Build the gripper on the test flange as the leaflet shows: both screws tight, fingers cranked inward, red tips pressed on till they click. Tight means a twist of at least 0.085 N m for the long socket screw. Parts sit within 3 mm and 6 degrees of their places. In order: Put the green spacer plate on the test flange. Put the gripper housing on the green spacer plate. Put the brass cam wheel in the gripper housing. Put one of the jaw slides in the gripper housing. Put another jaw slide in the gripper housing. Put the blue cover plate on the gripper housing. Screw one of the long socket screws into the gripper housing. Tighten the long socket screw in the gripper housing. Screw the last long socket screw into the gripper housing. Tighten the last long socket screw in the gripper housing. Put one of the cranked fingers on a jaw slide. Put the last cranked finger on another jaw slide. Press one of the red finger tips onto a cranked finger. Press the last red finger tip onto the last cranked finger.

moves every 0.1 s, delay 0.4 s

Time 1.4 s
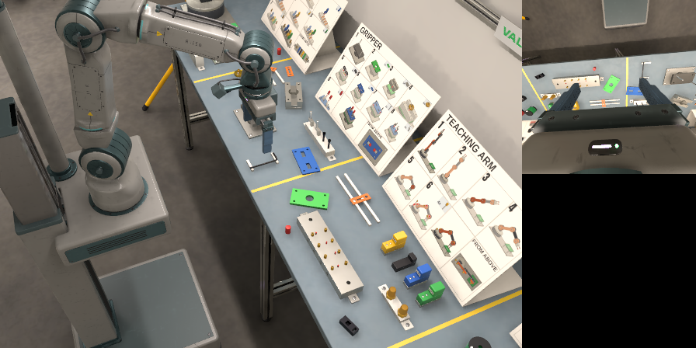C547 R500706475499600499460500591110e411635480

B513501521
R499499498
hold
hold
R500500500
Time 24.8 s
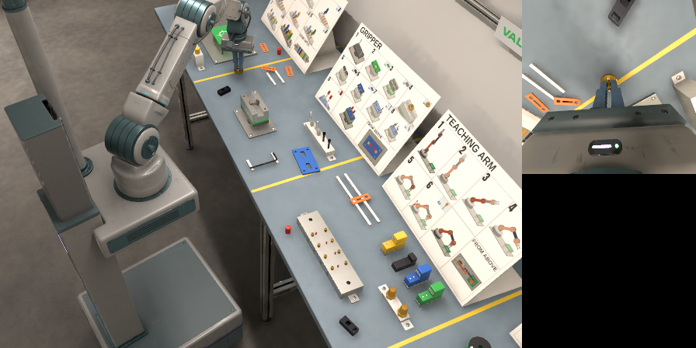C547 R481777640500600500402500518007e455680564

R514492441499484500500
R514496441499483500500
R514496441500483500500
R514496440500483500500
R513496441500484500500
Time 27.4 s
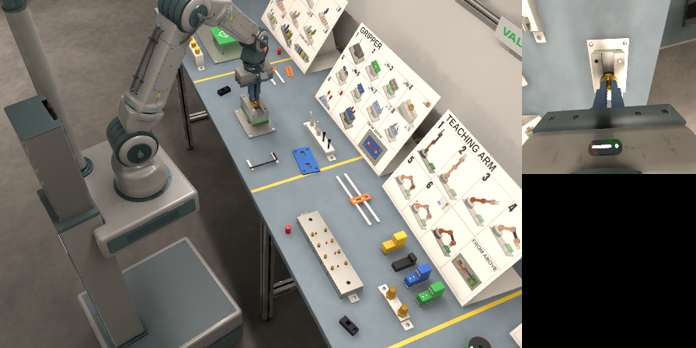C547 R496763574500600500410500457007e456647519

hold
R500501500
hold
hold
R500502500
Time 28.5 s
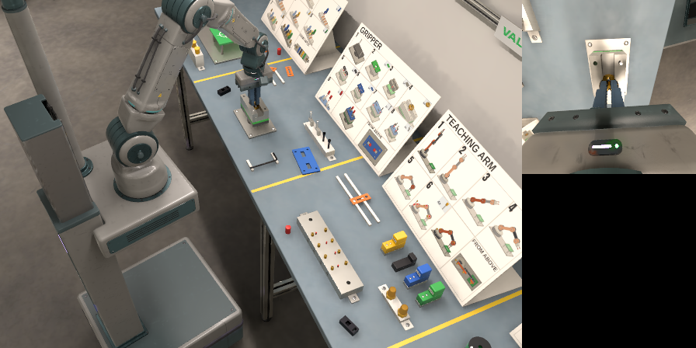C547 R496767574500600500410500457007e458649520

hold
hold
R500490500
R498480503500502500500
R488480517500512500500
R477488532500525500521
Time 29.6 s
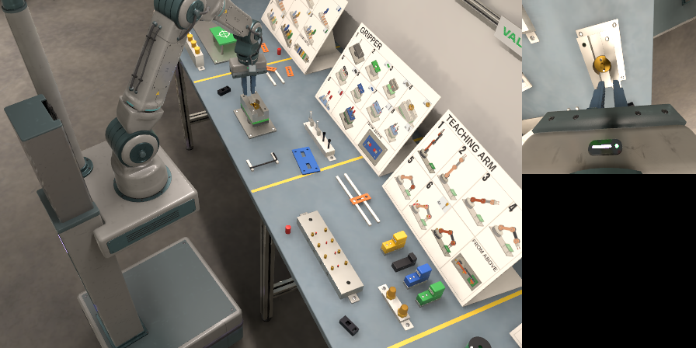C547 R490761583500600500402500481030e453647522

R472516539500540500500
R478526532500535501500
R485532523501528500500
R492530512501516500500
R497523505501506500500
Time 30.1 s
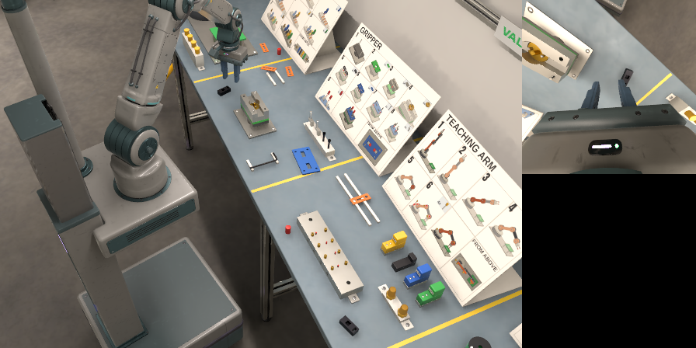C547 R474765604500600500414500551034e446652538

R500513501
hold
hold
hold
R500508500
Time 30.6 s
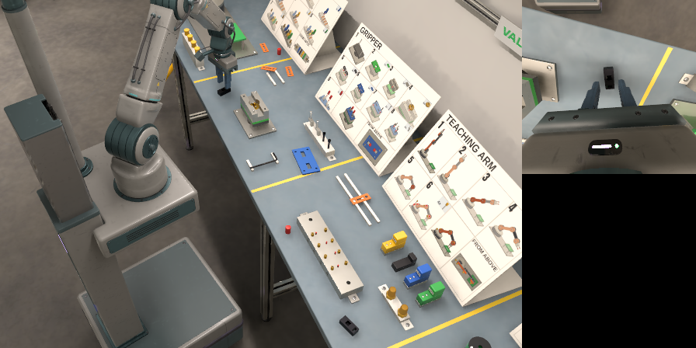C547 R469779613500600500436500577034e444660552

R500515500
R500513500
R500505500
hold
R500500500500500500466
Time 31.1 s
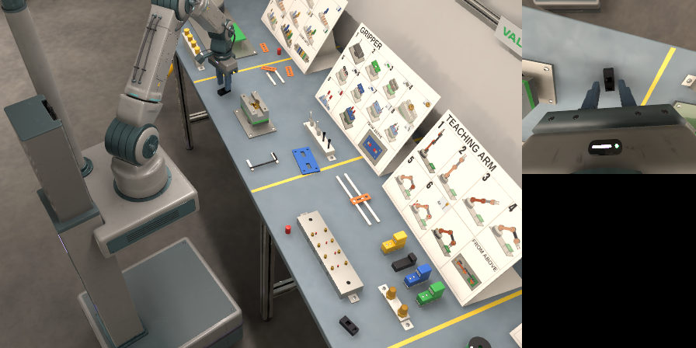C547 R469781613500600500436500577034e444661553

hold
hold
hold
hold
hold
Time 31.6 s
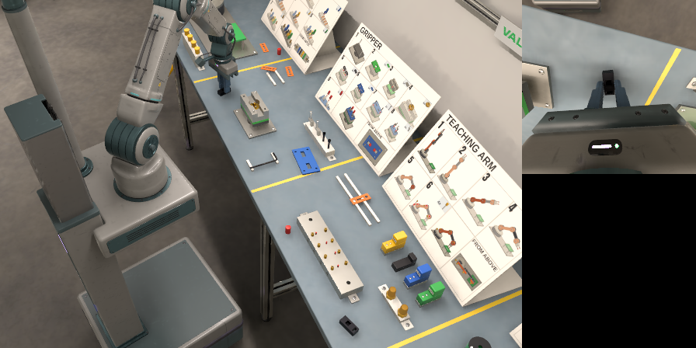C547 R469784613500600500436500577020e445663554

R500486500
R500472499500502500500
R503459495500511500500
R507456490500522500500
R512462485500532500500
R515473479500539500500
R518483476500542500500
R519489475500543500500
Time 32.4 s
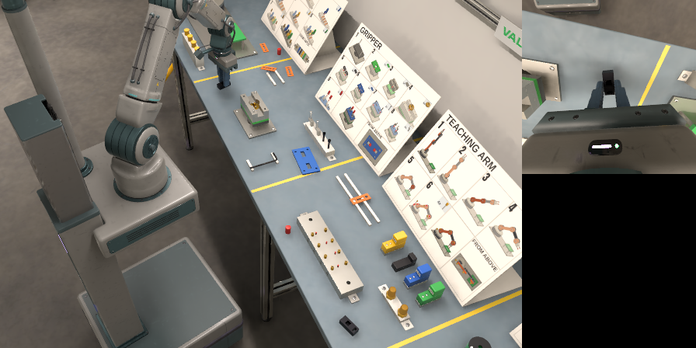C547 R469774613500600500441500581020e443658550

R519494474500543500500
R520496474500542500500
R520497474500542500500
R520497474500542500500
R521497472499542500500
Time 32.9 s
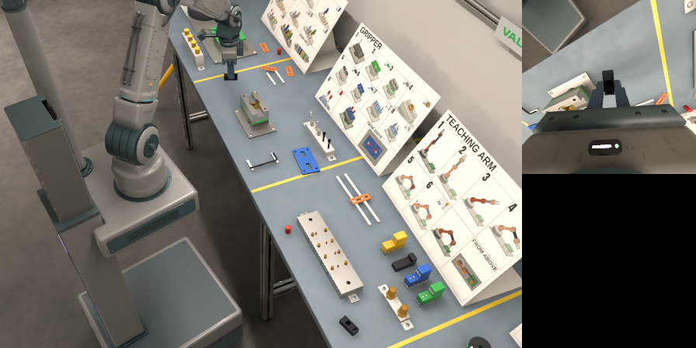C547 R477760602501600500506500600020e437650541

R522498471499540500500
R518503475500531500500
R512508483500520500500
R507507492500510500500
R502503497
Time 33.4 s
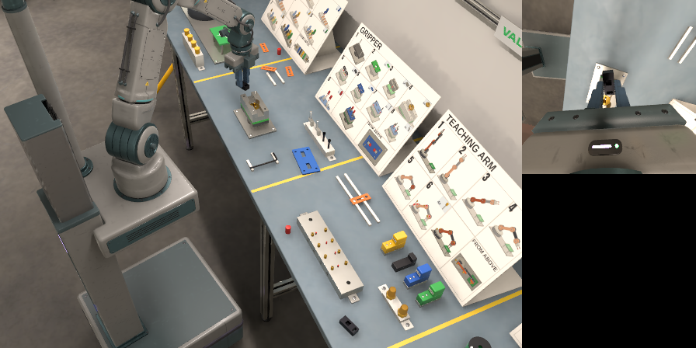C547 R488758588501600499575500567020e436648537

hold
hold
hold
R500501499
R500503498500499500500
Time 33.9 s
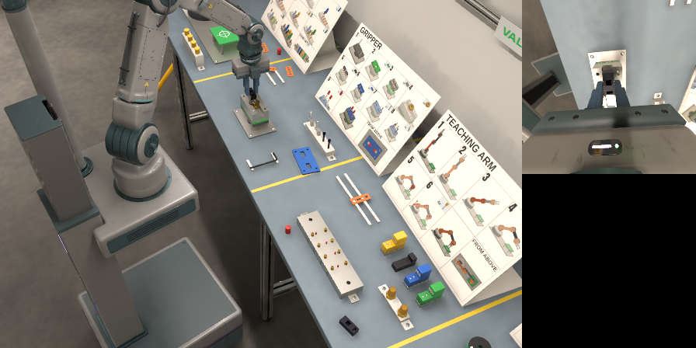C547 R493761580501600499593500538020e438648537

R500504499
R500505500
R500505500
R500505500
R500500500
hold
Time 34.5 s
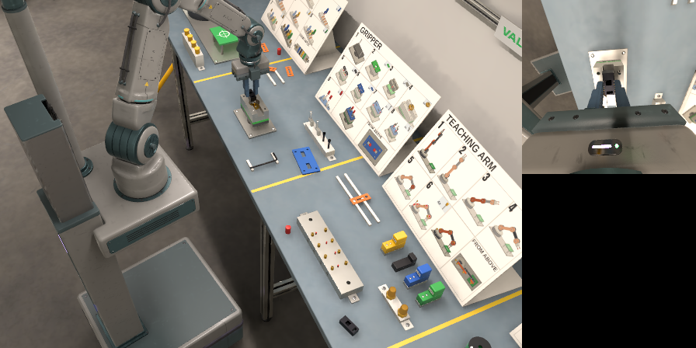C547 R493762579501600499592500539020e438648537

hold
hold
hold
hold
R500499500
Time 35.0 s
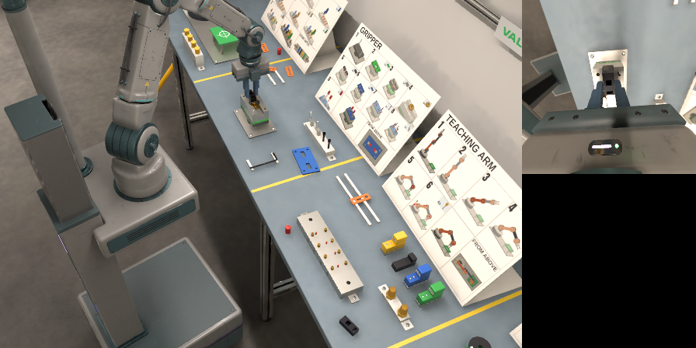C547 R493763579501600499592500539020e438649537

R501498500
hold
R500501500
R500504500
R500505500
R500506500
R500500500
hold
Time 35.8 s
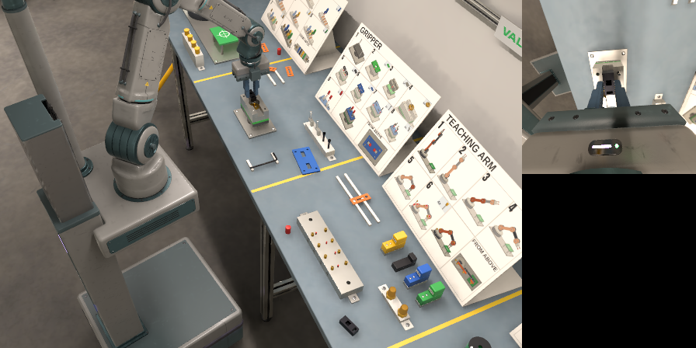C547 R493763579501600499592500539020e438649537

hold
hold
hold
hold
hold
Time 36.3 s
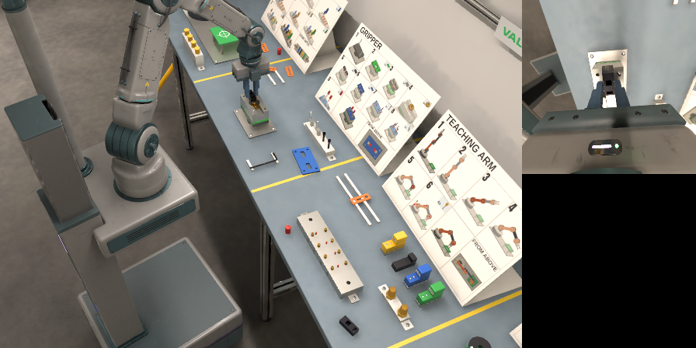C547 R493763580501600499592500539020e438649538

R500498500
hold
R501499500
R501502500
R500505500
R500505500
R500504500
R500504499
R500503499
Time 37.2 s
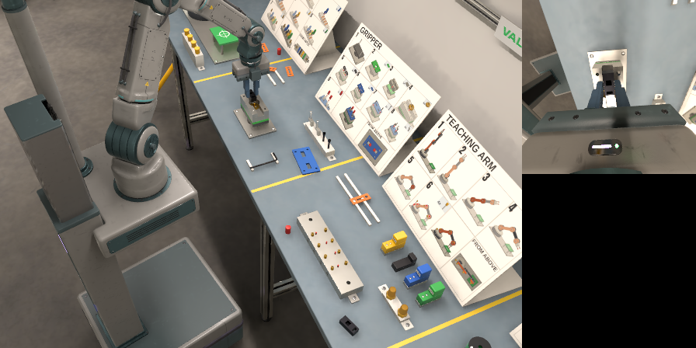C547 R494763580501600499592500539020e438649538

hold
hold
R500500500
R500501500500500500510
R500501500500500500506
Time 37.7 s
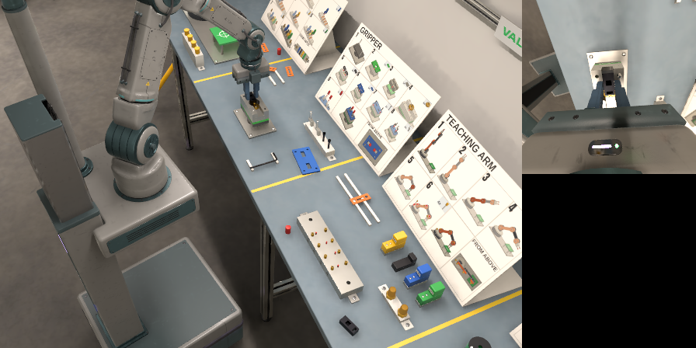C547 R493765580501600499592500539020e439650539

R500500500
hold
hold
hold
R500494500
R501488497
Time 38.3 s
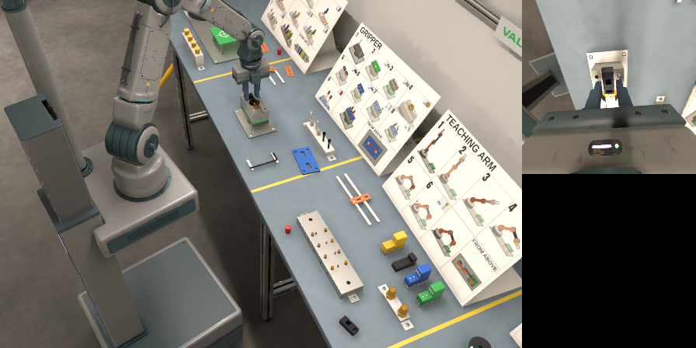C547 R493765580501600499592500539026e439650539

R506486481
R511488464500499500508
R516493450500498500500
R518498443500498500500
R519501440500498500500
R519502440500498500500
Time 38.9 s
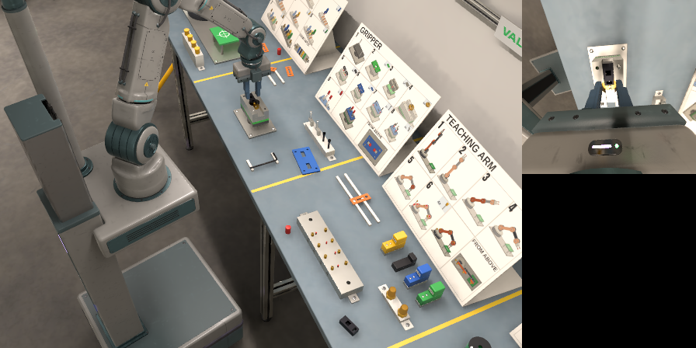C547 R495761575501600499592500539028e438648536

R519502440499498500500
R520502441499497500500
R519501441
R519501440500498500500
R519501440500497500500
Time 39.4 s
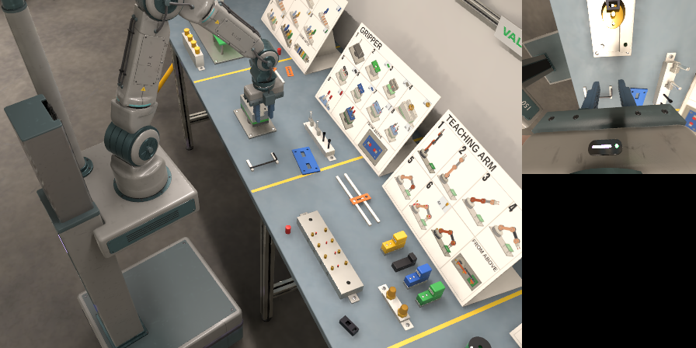C547 R504760544501600500590500543034e441643523

R520502440500497500500
R520502441499497500500
R519502440499497500500
R519501440500497500500
R519501440500498499500
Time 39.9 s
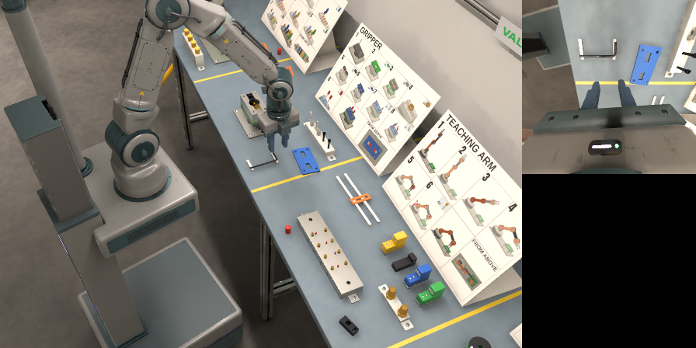C547 R514761513500600500588500547034e448642513

R520501440499497499500
R519502441499497500500
R520502441500497500500
R519501440500497500500
R519501440
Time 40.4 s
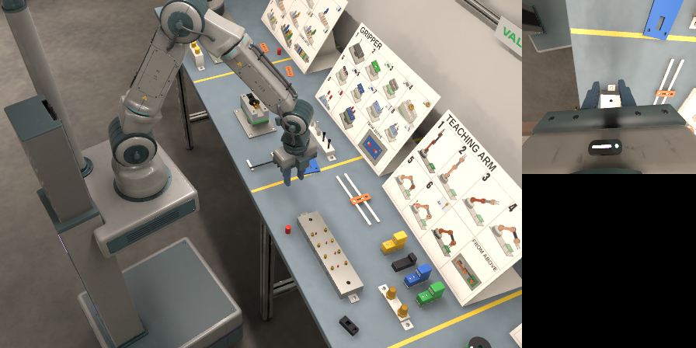C547 R524762481501600500586500552034e458646504

R519501441500498500500
R520502440500497500500
R520502440499497499500
R519502440499497499500
R519501441
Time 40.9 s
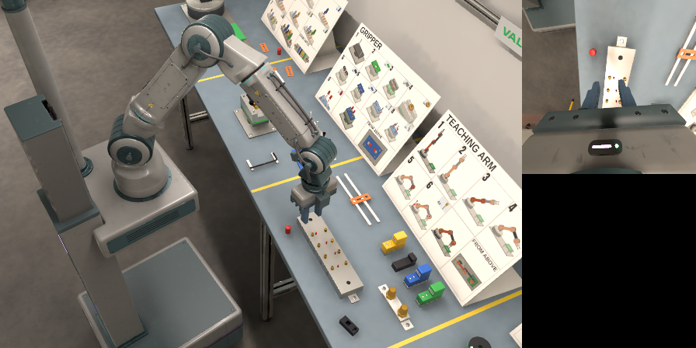C547 R534763449500600500583500556034e472653491

R519501440500498500500
R520502440500497500500
R519505441
R518510443500498499500
R515521454
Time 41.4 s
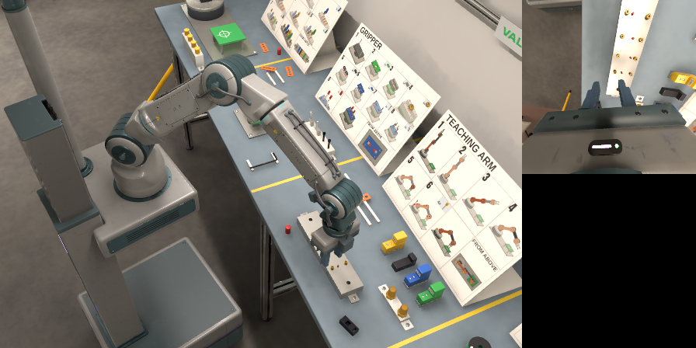C547 R544764417500600500580500560034e483666473

R512530466499499499500
R508531482499499500500
R503525493
R501514499
hold
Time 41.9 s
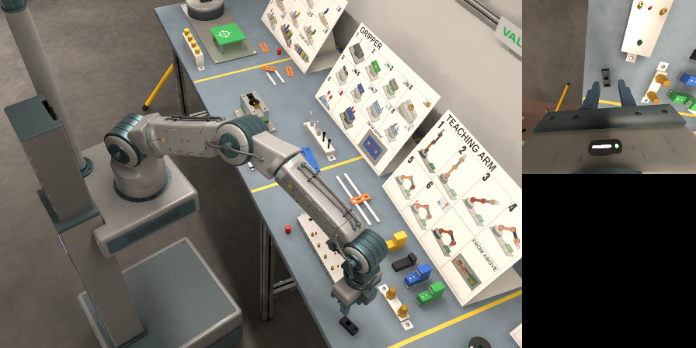C547 R552770389500600501578500563034e490689451

hold
hold
hold
R498504501
R496508502
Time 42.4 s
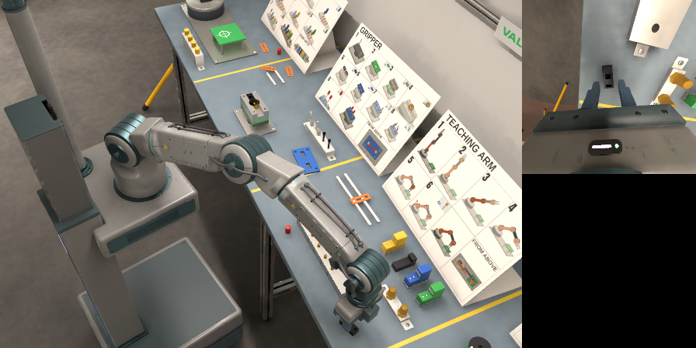C547 R554779386500600500577500563034e492700446

R497510503
R499509502
R500507500
hold
R500501500
R500500501500500500466
